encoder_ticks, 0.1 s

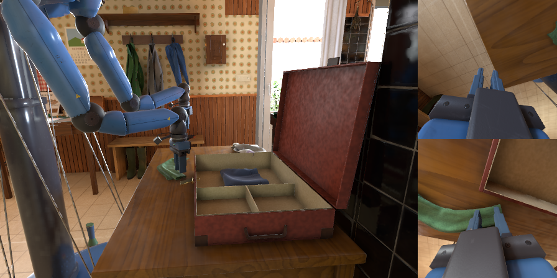R joints -34 14 78 0 -92 5, 444 31 34, -1 0 -100, 49 -87 0, 30. L joints 35 16 90 0 -106 -69, 449 477 122, 0 0 -100, -55 -84 0, 20. Torso joints 706. Base. Camera 518 -887 388, 5 97 -24, 100 -6 -2
1661,2204,2932,2050,1005,2100,30,2448,2233,3072,2044,839,1268,20,706,0,0,2048

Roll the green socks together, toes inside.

1661,2204,2927,2050,1010,2098,30,2448,2233,3071,2044,839,1268,20,706,0,0,2048
